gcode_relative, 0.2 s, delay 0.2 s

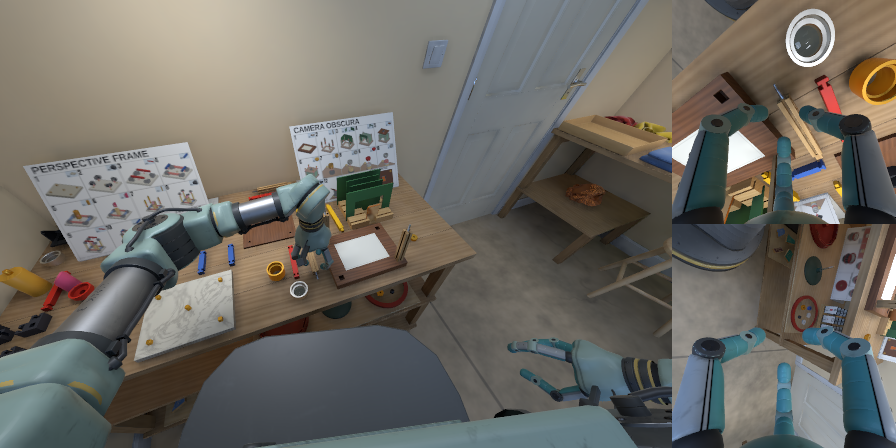R 194 -436 44, 43 43 -79, 90 -10 43, 49, tips 0 -33 147, 28 16 147, -28 17 147. L 488 11 60, 0 0 -100, -20 98 0, 42, tips 0 29 146, 25 -14 146, -25 -14 146. Base. Head -6 46. Camera 104 -11 604, 69 -7 -72, -10 -100 0

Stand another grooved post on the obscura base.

T1 G91 G1 X0.0 Y0.0 Z0.0 A0.0 B0.0 C0.0 S49.6
T2 G91 G1 X0.3 Y0.4 Z-15.8 A0.0 B0.0 C0.0 S42.2
